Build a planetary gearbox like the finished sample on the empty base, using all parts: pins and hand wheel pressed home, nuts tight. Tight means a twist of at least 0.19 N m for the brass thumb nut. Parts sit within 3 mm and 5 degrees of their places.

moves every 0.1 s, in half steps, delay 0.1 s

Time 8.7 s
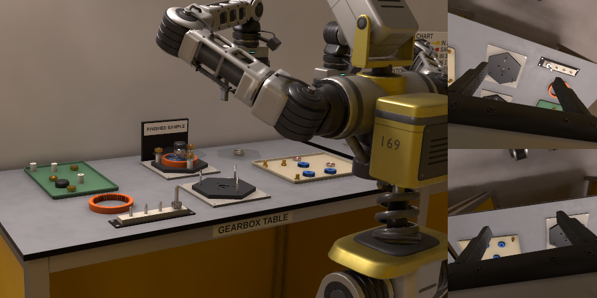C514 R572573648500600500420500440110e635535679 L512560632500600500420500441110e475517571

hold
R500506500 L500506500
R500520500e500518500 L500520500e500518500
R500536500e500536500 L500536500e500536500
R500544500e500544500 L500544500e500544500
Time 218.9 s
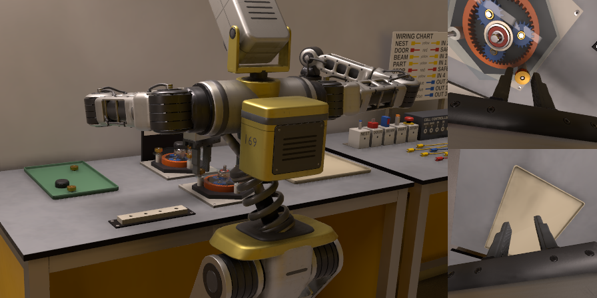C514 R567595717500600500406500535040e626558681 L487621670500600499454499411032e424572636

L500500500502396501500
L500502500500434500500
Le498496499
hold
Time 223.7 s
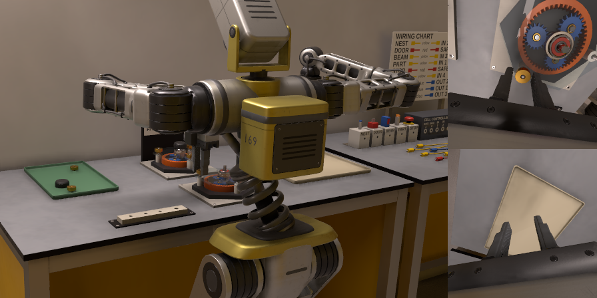C514 R567596717500600500406500535040e626558681 L486621670500600500558500419032e422562637

L502500501500454500500
L500500500500414500500
L500500500500394500500e498496499
L500500500500390500500
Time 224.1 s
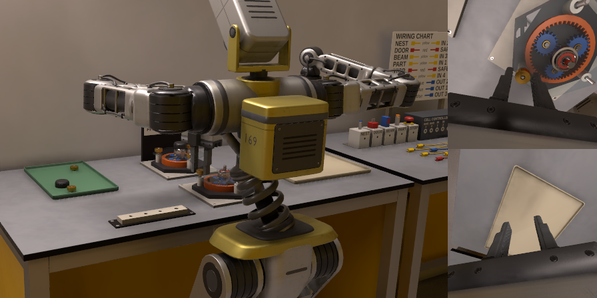C514 R567596717500600500406500535040e626558681 L486621670500600500591500460032e422562637

L501500498500388500500
L501500498500388500500
L500500500500390500500
L499500502500390500500
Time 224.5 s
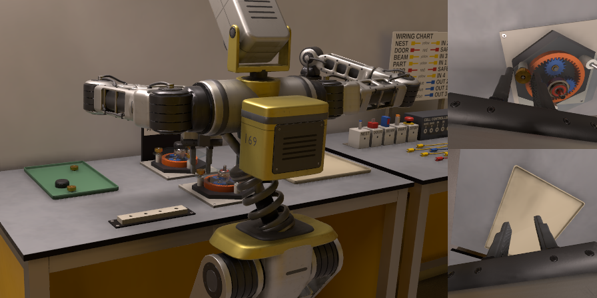C514 R567596717500600500406500535040e626558681 L486621670500600500592500540032e422564637

L500500500500388500500
L500500500500388500500e500502500
L500500500500390500500
L500500500500390500500
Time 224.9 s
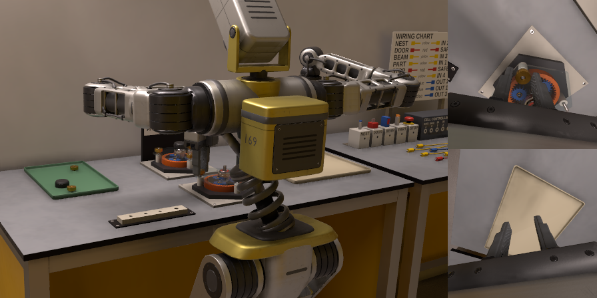C514 R567596717500600500406500535040e626558681 L486621670500600500533500594032e422565637

L500500500500388500500
L500500500500388500500
L500500500500390500500e502504501
L500500500500390500500
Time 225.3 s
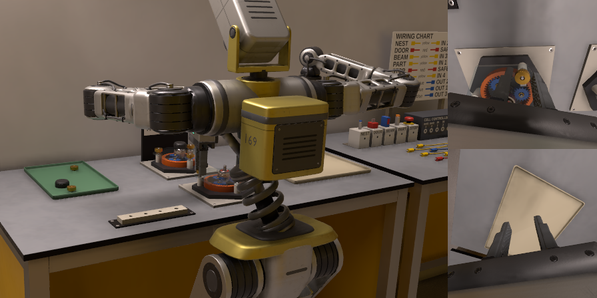C514 R567595717500600500406500535040e626558681 L486621670500600500453500588032e423567636

L500500500500390500500
L500500500500390500500
L500500500500388500500e502504501
L500500500500388500500
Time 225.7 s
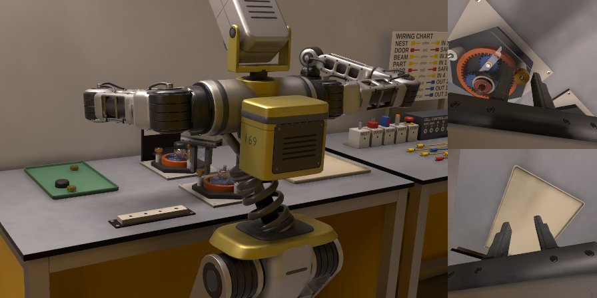C514 R567596717500600500406500535040e626558681 L486621670499600500403499525032e423568636

L500500500500390500500
L500500500501390498500
L500500500501388498500
L500500500500388500500e502504501
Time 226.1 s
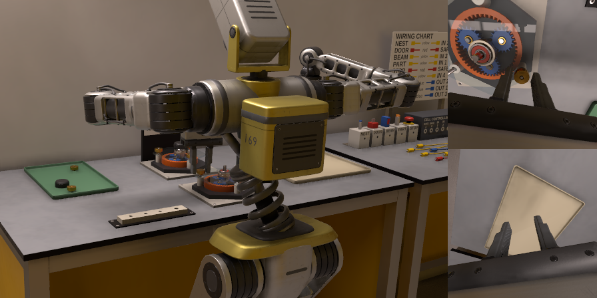C514 R567596717500600500406500535040e626558681 L486621670500600500416500445032e423571636

L500500500500390500500
L500500500500390500500
L500500500500390500500
L500500500500396500500
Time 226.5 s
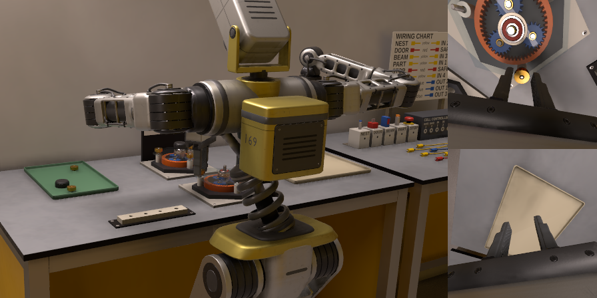C514 R567596717500600500406500535040e626558681 L486621670500600500473500404032e423572636

L500500500500434500500
hold
L500500500
hold
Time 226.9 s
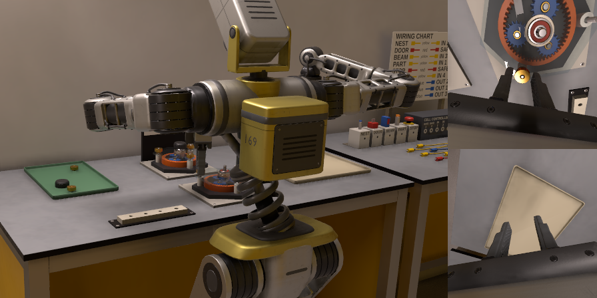C514 R567596717500600500406500535040e626558681 L486621670500600500512500401032e423574636

hold
hold
L500500500500500500468
hold
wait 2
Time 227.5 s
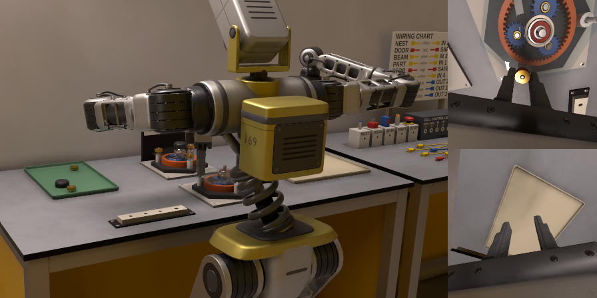C514 R567596717500600500406500535040e626558681 L486621670500600500512500401024e423574636

L501500498500524500500
L501500498500568500500
L501500498500600500500e497484501
L501500498500610500500
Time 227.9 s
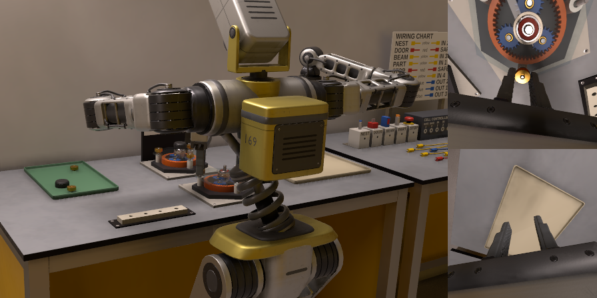C514 R567596718500600500406500535040e626558681 L486621670500600500470500405024e423572636

L501500498500612500500
L501500498500612500500
L501500498500612500500
L499500497500612500500
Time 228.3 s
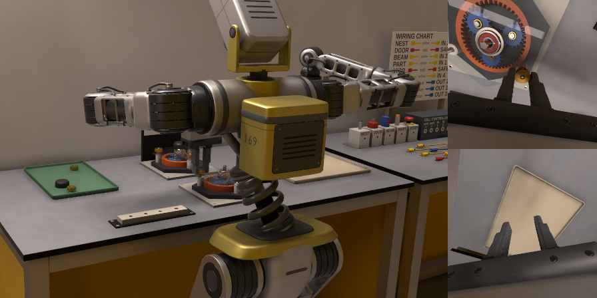C514 R567596717500600500406500535040e626558681 L486621671500600500410500457024e423570636

L499500497499612502500e497484501
L499500497499612502500
L499500497499612502500
L499500497499612502500
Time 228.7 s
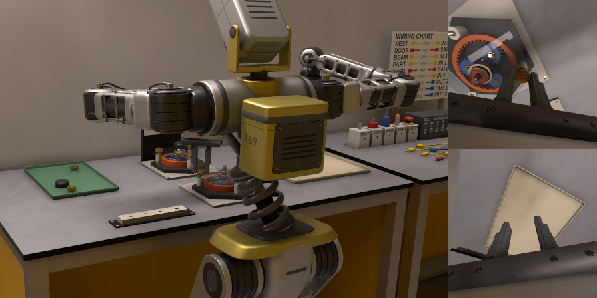C514 R567596717500600500406500535040e626558681 L487621671500600501407500537024e423568636

L497500497499614502500
L497500497499614502500
L497500497499612502500e501484503
L497500497499612502500
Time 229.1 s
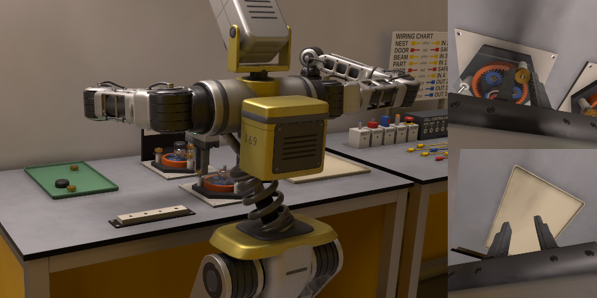C514 R567596718500600500406500535040e626558681 L487621670501600500465500594024e423566636

L496500499499612502500
L496500499499612502500
L496500499501612503500
L496500499501612503500
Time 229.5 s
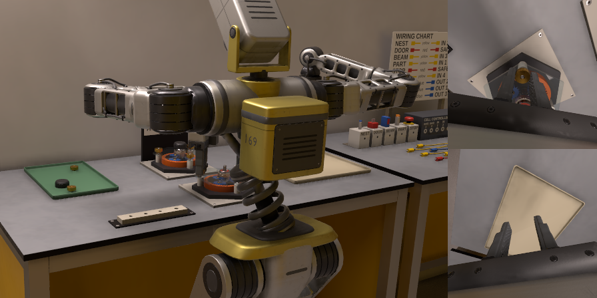C514 R567596717500600500406500535040e626558681 L487621670500600500545500589024e423565637

L496500499499612502500
L498500499500612500500e498490499
L497500501500612500500
L497500501500610500500
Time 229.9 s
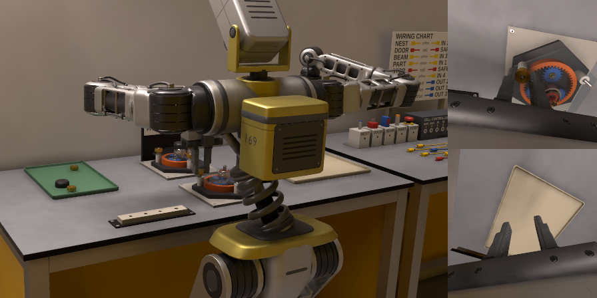C514 R567595717500600500406500535040e626558681 L487621670500600500596500527024e423563637

L497500501500610500500
L497500501500610500500
L500500500500612500500e498492499
L500500500500612500500
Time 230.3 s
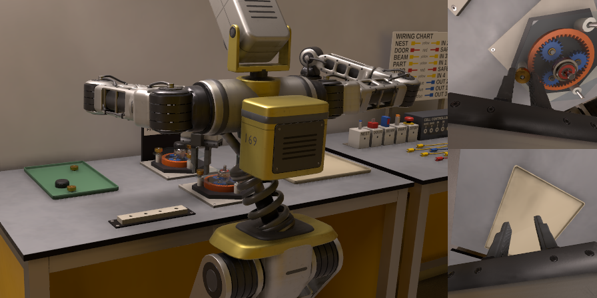C514 R567595717500600500406500535040e626557681 L486621670500600500585500448024e423563637

L500500500500586500500
L500500500500542500500
hold
hold
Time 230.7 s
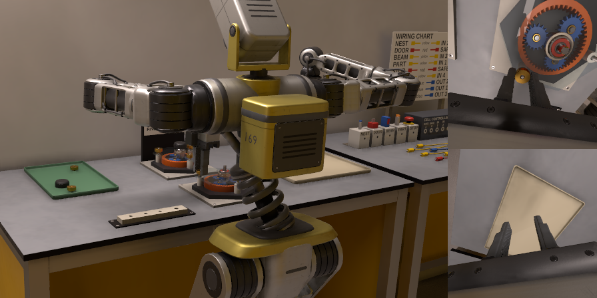C514 R567596717500600500406500535040e627557681 L486621670500600500558500419024e423562637

L500500500500500500510
L500500500500500500508
hold
hold
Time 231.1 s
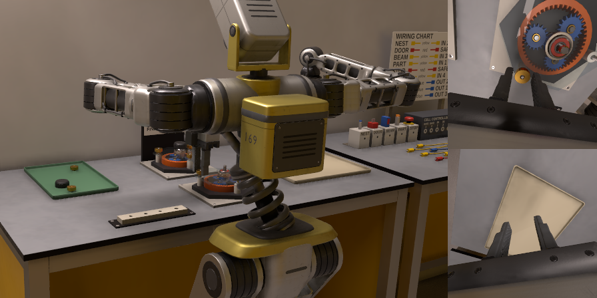C514 R567596717500600500406500535040e627557681 L486621670500600500558500419032e423562637

L500500500500492500500
L500500500500454500500
L500500500500414500500e498500499
L500500500500394500500
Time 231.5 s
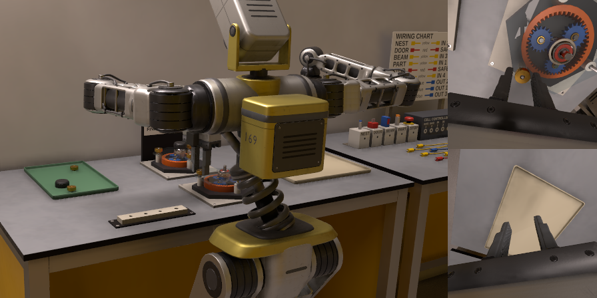C514 R567596717500600500406500535040e626558681 L486621670500600500582500442032e423562637

L500500500500390500500
L500500500500388500500
L500500500500388500500
L500500500500390500500e500500500
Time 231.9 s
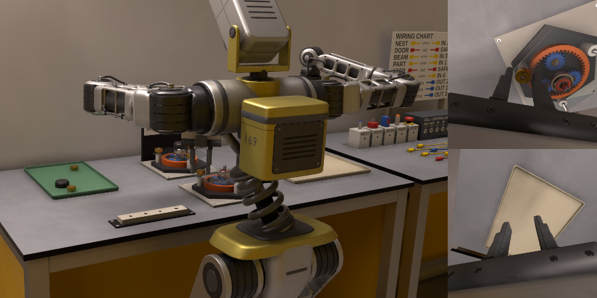C514 R567595717500600500406500535040e626558681 L486621670500600500598500521032e422564637

L500500500500390500500
L500500500500388500500
L500500500500388500500
L500500500499390502500
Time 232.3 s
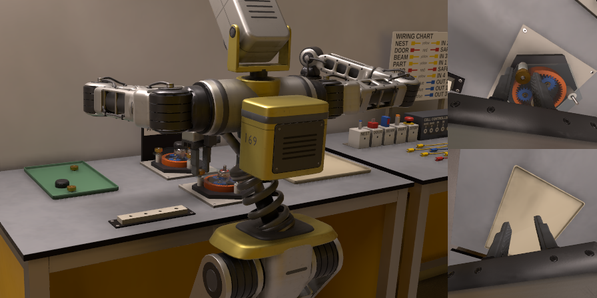C514 R567596717500600500406500535040e626558681 L486621670500600500551500586032e422565636

L500500500500390500500e500504500
L500500500500390500500
L500500500500388500500
L502500501500388500500
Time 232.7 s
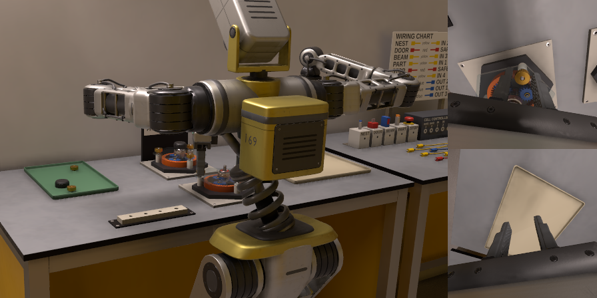C514 R567596717500600500406500535040e626558681 L486621670500600500471500596032e423566636

L500500500500390500500e500502500
L500500500500390500500
L500500500500390500500
L500500500500390500500
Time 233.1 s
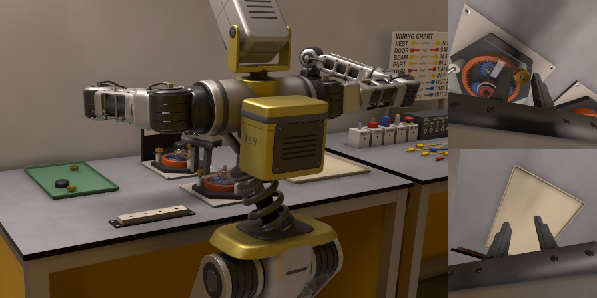C514 R567596717500600500406500535040e626558681 L486621670500600500410500544032e423568636

L500500500500388500500
L500500500500388500500e502504501
L500500500500390500500
L500500500500390500500
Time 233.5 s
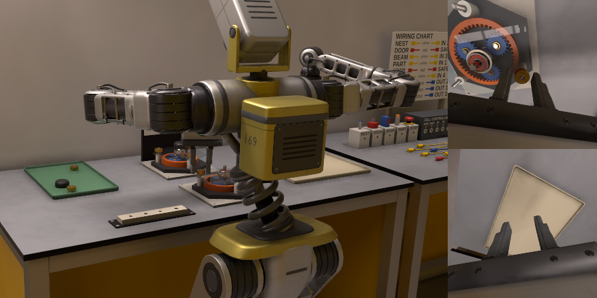C514 R567596717500600500406500535040e626558681 L486621670500600500407500464032e423569636

L501502498500388500500
L500500500502388501500
L500500500502390501500
L500500500500390500500e499510497
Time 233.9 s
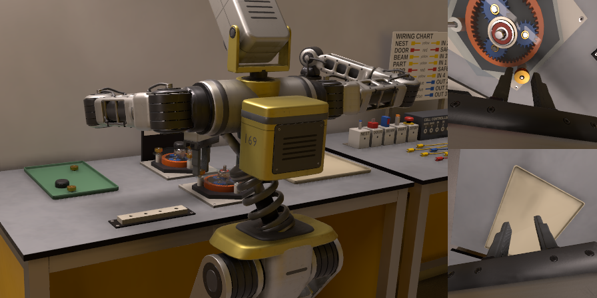C514 R567596717500600500406500535040e626558681 L486621670499600500463500407032e423572636

L500500500501396498500
L500500500500434500500
hold
hold
